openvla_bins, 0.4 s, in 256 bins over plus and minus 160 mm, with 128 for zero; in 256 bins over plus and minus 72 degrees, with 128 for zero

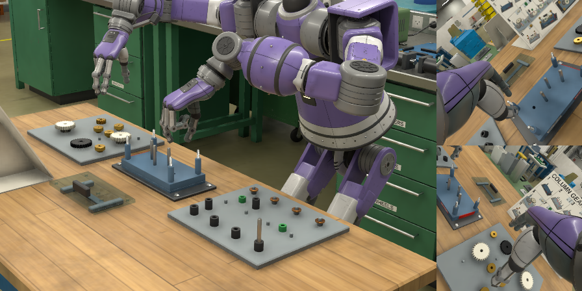R -269 -157 1874, -2 94 34, -43 30 -85, 96, tips 15 -12 123, 24 106 124, 6 106 125, -10 41 66. L -87 -20 1608, -6 94 35, 95 -6 32, 12, tips 15 -28 124, 15 -66 125, 7 -44 74, -10 -41 66. Base. Camera 662, 1 -94 -34

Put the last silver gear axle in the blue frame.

128 128 128 128 128 128 255 128 128 128 128 128 128 128 128 128 128 128 128 164 150 64 128 130 128 33 128 128 128 128 128 128 128 128 128 128 128 128 128 128 128
